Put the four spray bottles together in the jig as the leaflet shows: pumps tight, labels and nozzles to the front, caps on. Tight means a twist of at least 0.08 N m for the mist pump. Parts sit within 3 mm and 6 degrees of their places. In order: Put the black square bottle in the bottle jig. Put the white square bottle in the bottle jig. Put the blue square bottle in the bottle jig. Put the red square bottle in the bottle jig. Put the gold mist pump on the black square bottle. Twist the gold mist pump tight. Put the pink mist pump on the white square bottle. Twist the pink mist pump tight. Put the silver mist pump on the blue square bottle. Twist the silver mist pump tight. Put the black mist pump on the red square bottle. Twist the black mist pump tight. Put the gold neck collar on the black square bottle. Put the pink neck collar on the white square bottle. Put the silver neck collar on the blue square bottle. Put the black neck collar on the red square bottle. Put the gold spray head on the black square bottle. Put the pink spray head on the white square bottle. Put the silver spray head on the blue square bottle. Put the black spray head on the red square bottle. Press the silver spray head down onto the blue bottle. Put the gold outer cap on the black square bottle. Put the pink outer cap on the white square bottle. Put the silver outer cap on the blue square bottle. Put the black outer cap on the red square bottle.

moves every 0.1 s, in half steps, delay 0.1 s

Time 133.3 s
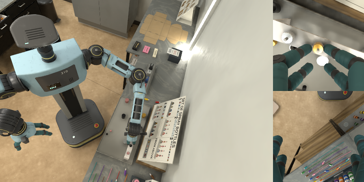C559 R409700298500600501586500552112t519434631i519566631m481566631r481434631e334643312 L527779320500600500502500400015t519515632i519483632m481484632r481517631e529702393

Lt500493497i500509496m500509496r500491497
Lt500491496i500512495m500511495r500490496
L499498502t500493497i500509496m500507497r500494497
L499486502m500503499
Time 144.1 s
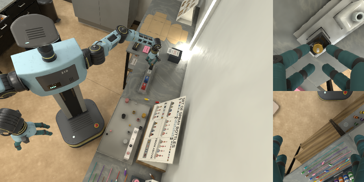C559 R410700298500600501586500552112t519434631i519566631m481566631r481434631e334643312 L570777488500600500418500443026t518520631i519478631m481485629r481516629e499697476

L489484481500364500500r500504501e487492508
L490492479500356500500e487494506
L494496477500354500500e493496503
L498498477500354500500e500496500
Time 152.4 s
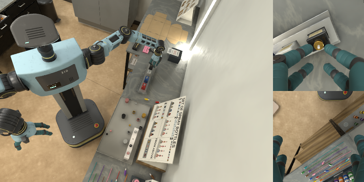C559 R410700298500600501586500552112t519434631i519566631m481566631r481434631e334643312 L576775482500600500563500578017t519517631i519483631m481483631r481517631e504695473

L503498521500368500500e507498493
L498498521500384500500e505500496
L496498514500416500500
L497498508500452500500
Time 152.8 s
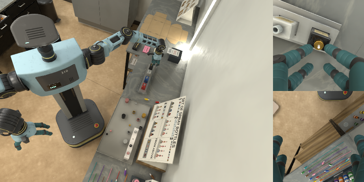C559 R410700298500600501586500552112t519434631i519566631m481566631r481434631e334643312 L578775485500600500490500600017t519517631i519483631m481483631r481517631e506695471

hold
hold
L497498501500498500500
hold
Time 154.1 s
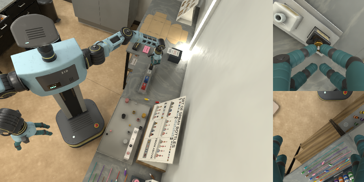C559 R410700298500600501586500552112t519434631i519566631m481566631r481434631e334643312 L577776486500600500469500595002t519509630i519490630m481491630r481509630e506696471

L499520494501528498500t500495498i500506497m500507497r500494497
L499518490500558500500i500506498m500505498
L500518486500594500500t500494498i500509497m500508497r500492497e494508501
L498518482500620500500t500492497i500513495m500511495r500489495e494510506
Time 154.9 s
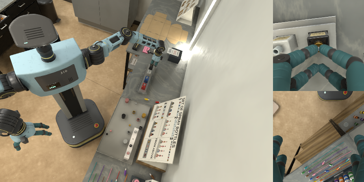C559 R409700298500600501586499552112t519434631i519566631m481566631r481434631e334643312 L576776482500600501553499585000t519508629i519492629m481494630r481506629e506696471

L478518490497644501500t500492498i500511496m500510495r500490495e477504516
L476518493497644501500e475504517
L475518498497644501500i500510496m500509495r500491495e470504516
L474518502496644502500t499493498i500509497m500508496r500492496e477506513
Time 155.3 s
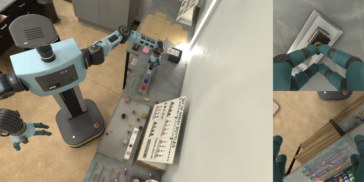C559 R409700298500600501586499552112t519434631i519566631m481566631r481434631e334643312 L573776480500600502598499518000t519508630i519492629m481494630r481506630e502696474

L476518508496644502500t499494498i500508497m500507497r500493497e478506512
L477518513497646505500t499495498i500507497m500506497r500494497e480506508
L480518516498646503500e486508507
L484518521498646503500t500495499i500507498m500505498r500495498e489508505
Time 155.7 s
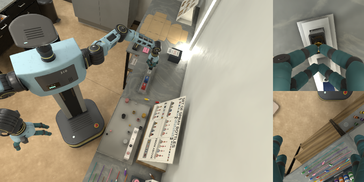C559 R409700298500600501586499552112t519434631i519566631m481566631r481434631e334643312 L570776481502600502579500439000t519508630i519492629m481494630r481506630e498695476

L487516523499644504500t500494498i500509497m500507496r500493496e496508502
L492516523499642504500t500493498i500511496m500509495r500490495e503510499
L497518522499626504500r500491496e505512496
L500518519499604504500i500511496m500509496
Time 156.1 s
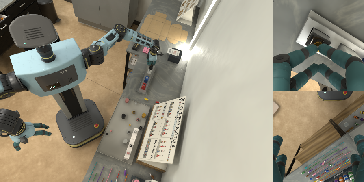C559 R409700298500600501586499552112t519434631i519566631m481566631r481434631e334643312 L568776484502600501508501400000t520507629i519491629m481494629r481506629e496696478

L501518513499568504500t498494498m500508496
hold
Li500509497m500507497r500493497
Lt498495499
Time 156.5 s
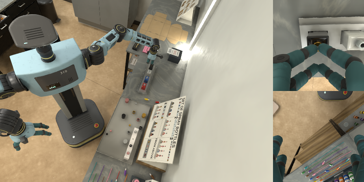C559 R409700298500600501586499552112t519434631i519566631m481566631r481434631e334643312 L568776486502600500463501407000t521507629i519491629m481494629r481506629e496696477

hold
Lt498496499r500494497
L498512503t499499499i500505498m500503498r500497498
L498504503t499513502i500491502m500488502r500512502
L499500502t499528502i500475502m500472502r500528502
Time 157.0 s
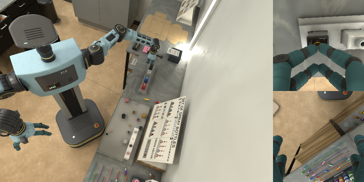C559 R409700298500600501586499552112t519434631i519566631m481566631r481434631e334643312 L568776486502600500462501408000t521507629i519491629m481493629r481507629e496696477

L499498502501502503500i500469503m500468502r500532502
L498490499t499522500i500474500m500476500r500524500
L496478499i500487499
L494466491
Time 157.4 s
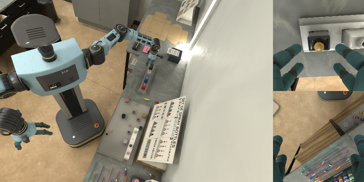C559 R410700299500600500586500552112t519434631i519566631m481566631r481434631e334643312 L568776487500600500461500408058t519537631i519462631m481463632r481537632e496696477

L493458481
L486458455500496500500
L477464422500494500500e477482513
L467470390499492502500e475484512
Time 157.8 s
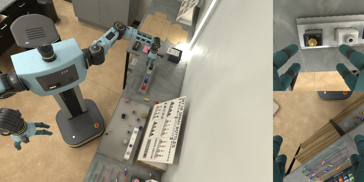C559 R410700299500600500586500552112t519434631i519566631m481566631r481434631e334643312 L567770482501600500462501408065t519541631i519460631m481460631r481540631e494693479

L463478368499490502500e480488508
L460482354499488502500e493490503
L457488347499488502500e507494497
L456490344499488502500
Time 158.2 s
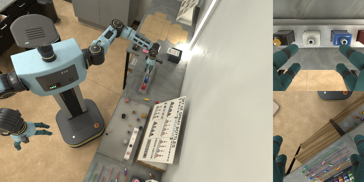C559 R410700298500600500586500552112t519434631i519566631m481566631r481434631e334643312 L561766460500600501467501406065t519541631i519460631m481460631r481540631e491690480

L456492344497490501500
L456494344497490501500e541500481
L456496344497488501500e554502473
L455498346497488501500e561508466
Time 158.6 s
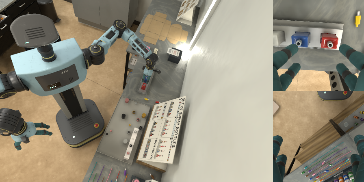C559 R410700298500600501586500552112t519434631i519566631m481566631r481434631e334643312 L555765434500600501473501404065t519541631i519460631m481460631r481540631e495689479

L455498346499488502500e573508455
L455498346500488500500e581508443
L456498344498490499500
L456498344498490499500
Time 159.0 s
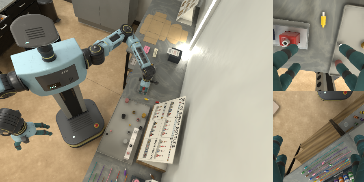C559 R410700298500600500586500552112t519434631i519566631m481566631r481434631e334643312 L548765408500600501480501402065t519541631i519460631m481460631r481540631e507690472

L455498346497490501500
L455500346497488501500
L455500346497488501500
L455500346497488501500
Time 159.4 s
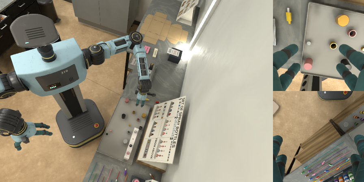C559 R410700298500600500586500552112t519434631i519566631m481566631r481434631e334643312 L541765382500600501486501401065t519541631i519460631m481460631r481540631e522689456

L455502346497488501500
L455502346498488499500
L455502346498490499500
L456502344498490499500
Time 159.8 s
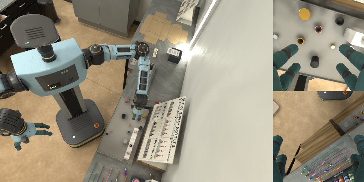C559 R410700298500600500586500552112t519434631i519566631m481566631r481434631e334643312 L534765356500600502493502400065t519541631i519460631m481460631r481540631e533688432

L456504344497490501500e499498346
L456506344496488499500
L455506346496488499500
L457506347497488498500
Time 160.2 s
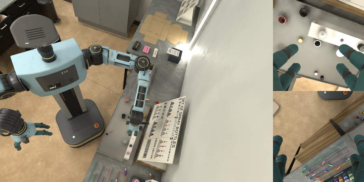C559 R410700298500600500586500552112t519434631i519566631m481566631r481434631e334643312 L528767330499600501500501400065t519541631i519460631m481460631r481540631e534688406

L456508349497488498500
L461510359497490498500
L463514378497492498500
L474516409497494498500
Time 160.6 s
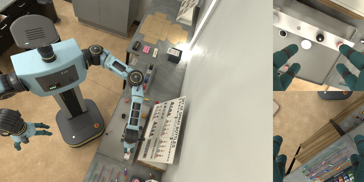C559 R409700298500600500586500552112t519434631i519566631m481566631r481434631e334643312 L521768305500600502506502400065t519541631i519460631m481460631r481540631e525692381

L483522446
L493520474
hold
hold
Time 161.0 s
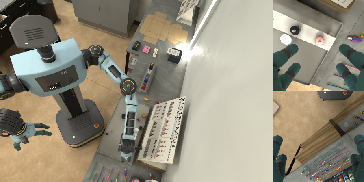C559 R409700298500600501586500552112t519434631i519566631m481566631r481434631e334643312 L518772296500600501508501400065t519541631i519460631m481460631r481540631e515695369

hold
hold
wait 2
L501498506
hold
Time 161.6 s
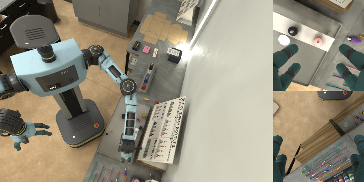C559 R409700298500600501586500552112t519434631i519566631m481566631r481434631e334643312 L518772295501600500508500400065t519541631i519460631m481460631r481540631e515696369

hold
hold
hold
L506490502499488502500
L512484500499478502500
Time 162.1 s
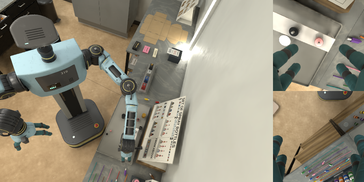C559 R409700298500600501586500552112t519434631i519566631m481566631r481434631e334643312 L519772296501600500508500400065t519541631i519460631m481460631r481540631e515696370

L513492499499476502500
L510504499500480500500
hold
hold
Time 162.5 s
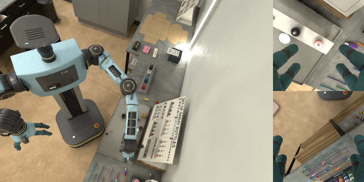C559 R409700298500600501586500552112t519434631i519566631m481566631r481434631e334643312 L521771295500600500521500402065t519541631i519460631m481460631r481540631e515696369

L501502503
hold
hold
hold
L492516502t500488500i500512500m500512500r500488500
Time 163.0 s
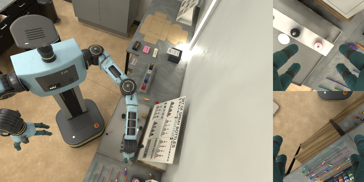C559 R409700298500600501586500552112t519434631i519566631m481566631r481434631e334643312 L521772295500600500522500402065t519541631i519460631m481460631r481540631e515696369

L487532501
L487540501t500488500i500512500m500512500r500488500
L492536502t500488500i500512500m500512500r500488500
Lt500488500i500512500m500512500r500488500
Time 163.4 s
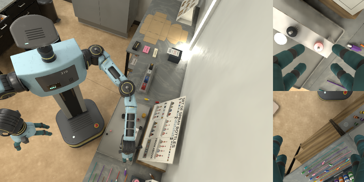C559 R409700298500600501586500552112t519434631i519566631m481566631r481434631e334643312 L519777295500600500522500402040t519528631i519471631m481472631r481528631e514698368

L498510503t500488500i500512500m500512500r500488500
Lt500494500i500510500m500506500r500493500
Lt500495500i500505500m500506500r500494500
Lt500499500i500501500m500502500r500498500
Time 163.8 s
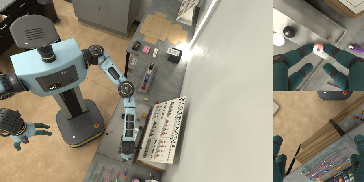C559 R409700298500600501586500552112t519434631i519566631m481566631r481434631e334643312 L519779295500600500522500402015t519516631i519484631m481483631r481516631e513700368

Lt500494498i500507497m500508497r500492497
Lt500490496i500515494m500514494r500486494
Lt500488495i500518492m500517492r500484492
L499488502m500512494
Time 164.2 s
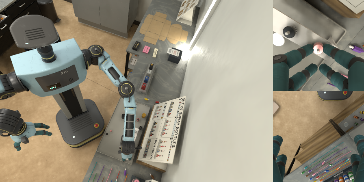C559 R409700298500600501586500552112t519434631i519566631m481566631r481434631e334643312 L519779295500600500522500402012t519513631i519486631m481493628r481507628e513700368

L498472503t500488496i500518493m500509496r500491496
L501442503i500517493
L499418504500498500500t500489496
L502400511500494500500t500490496i500516493m500507497r500493497
